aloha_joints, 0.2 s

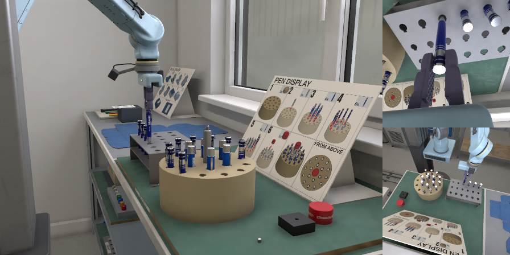R joints 35 31 -26 99 0 63 5, 362 -412 210, 0 0 -100, 100 0 0, 14. Torso joints 525. Camera -627 -163 350, 92 -35 -20, -36 -93 0
[0.616, 0.548, -0.460, 1.726, -0.002, 1.091, 0.080, 0.19, 0.525]

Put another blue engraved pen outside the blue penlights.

[0.604, 0.495, -0.487, 1.680, -0.069, 1.208, 0.089, 0.12, 0.525]
